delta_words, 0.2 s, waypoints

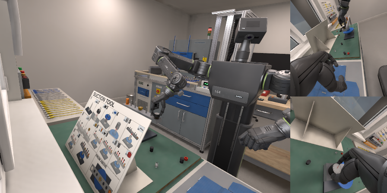R 85 293 733, 1 100 -1, -99 1 -11, 16, tips 12 19 104, 13 58 106, 6 38 53, -8 35 47, -18 34 43. L 404 292 470, 5 96 26, 97 0 -22, 17, tips 14 -19 90, 14 -60 92, 5 -37 62, -8 -34 55, -18 -33 50. Base. Camera 1273, 2 27 96, 100 -8 0

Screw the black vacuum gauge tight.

R up 1 cw 2 close 15t503515497i502484495m500500500r500501499l500501500 L right 0 open 1t499500500m500500500r500500500l500500500 B500500500
